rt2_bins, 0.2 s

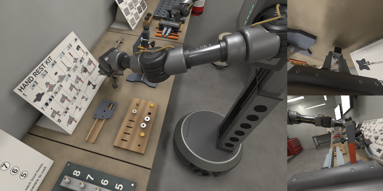R 468 -9 226, 1 100 0, 100 -1 1, 10. L 698 169 37, 20 -60 -77, 95 32 0, 20. Base. Camera 295 856 771, 20 -61 -77, -95 -33 1

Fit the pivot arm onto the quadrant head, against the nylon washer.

0 128 128 128 128 128 128 232 128 128 128 128 128 128 255 128 128 128
